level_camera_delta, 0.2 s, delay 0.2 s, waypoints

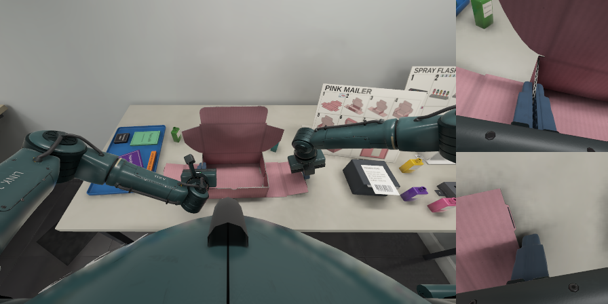R 301 576 367, 34 94 1, 94 -34 2, 0. L -96 545 389, -3 50 86, 100 0 4, 2. Base. Head 0 50. Camera 597, 0 76 64, 100 0 0

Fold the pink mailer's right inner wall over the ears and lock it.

R487502501500499500500 L499509500504500501498 B500500500 E501500
